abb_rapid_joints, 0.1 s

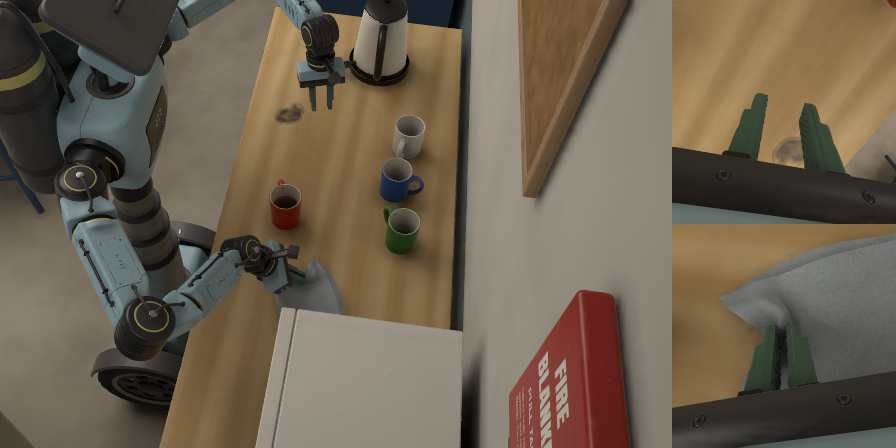R joints 81 58 -107 123 33 -50 68, 463 -196 891, 60 23 -77, 36 -93 0, 8. L joints 105 52 -98 106 102 -81 -19, 450 222 1046, 7 -15 -99, -95 -31 -2, 30. Torso joints 291. Camera 577 -1058 2393, -3 57 -82, 99 12 5
T_ROB_R: MoveAbsJ [81.2,57.6,-107.4,123.4,33.4,-50.5,67.5], vmax, fine, tool0;
T_ROB_R: g_MoveTo 7.6;
T_ROB_L: MoveAbsJ [104.9,52.2,-98.3,106.3,101.5,-81.4,-18.6], vmax, fine, tool0;
T_ROB_L: g_MoveTo 29.9;
Set_torso [291.0];

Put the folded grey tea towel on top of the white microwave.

T_ROB_R: MoveAbsJ [84.4,59.3,-106.3,124.8,38.3,-51.7,64.9], vmax, fine, tool0;
T_ROB_R: g_MoveTo 5.4;
